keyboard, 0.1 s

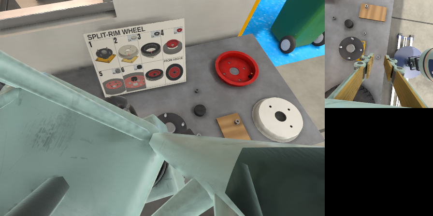R 40 490 61, 29 95 8, 28 0 -96, 34. Base. Camera 1575, 1 91 42, 100 -1 0

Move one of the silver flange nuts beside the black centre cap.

> f11
